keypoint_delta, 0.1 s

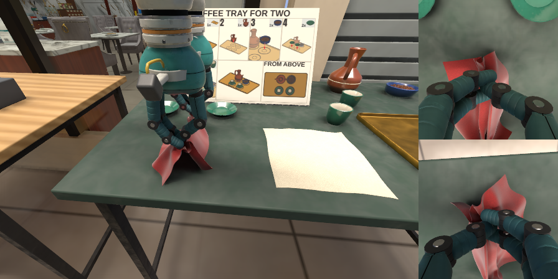R -51 177 247, 0 100 1, -100 0 10, 0, tips 0 2 141, 12 0 143, -12 1 143. L -37 177 374, 0 100 1, 100 0 -10, 0, tips 0 -1 141, 12 1 142, -12 -1 143. Base. Head 22 36. Camera 251, 0 59 81, 100 0 0

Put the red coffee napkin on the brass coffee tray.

R501483500499501500499501500t500519487i500485491m500483490 L500484500500500500500500500t500481487i500514491m500517490
